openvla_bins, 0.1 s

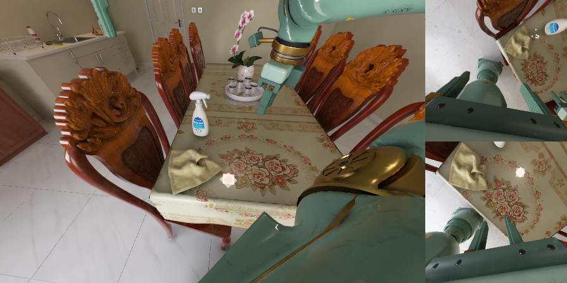R 145 -98 390, -5 62 78, 61 -60 52, 36. L -183 -124 156, 0 72 70, 77 -44 45, 110. Camera 568, 0 -72 -70

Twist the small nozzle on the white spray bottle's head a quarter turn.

123 123 136 137 117 121 83 128 128 128 128 128 128 255
